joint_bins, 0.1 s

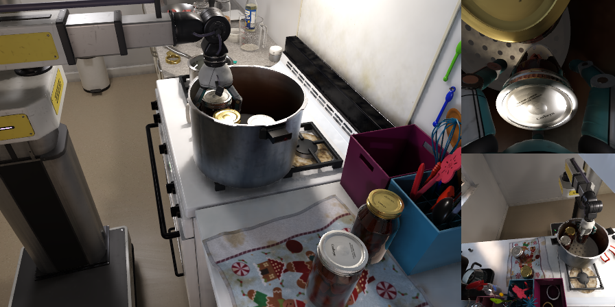R joints -89 94 93 0 -90 -144, 59 628 1084, 0 1 -100, -60 -80 0, 111, tips 0 -63 147, 54 32 147, -55 31 147. Torso joints 850. Camera 871 439 1627, -73 21 -65, 27 96 1

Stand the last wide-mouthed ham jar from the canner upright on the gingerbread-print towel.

128 128 128 128 128 128 200 128 128 128 128 128 128 128 128 128 129
